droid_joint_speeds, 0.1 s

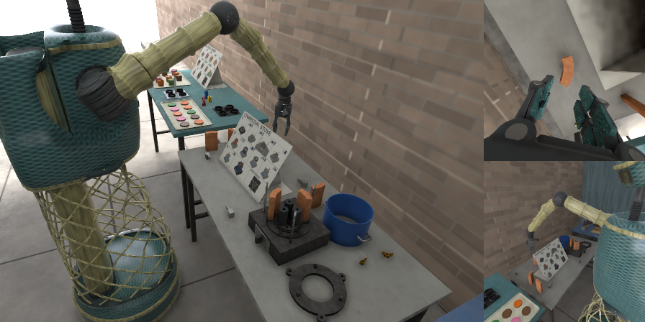R joints 118 -11 0 74 8 -43 139, 893 -86 181, 0 1 -100, -71 70 0, 48. Torso joints 706. Base. Camera 14 -1231 892, 41 73 -54, 88 -47 3

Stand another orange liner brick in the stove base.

[-0.03, 0.00, 0.00, -0.01, 0.00, 0.02, 0.00, 0.57, -0.001, 0.000, 0.000, 0.00]
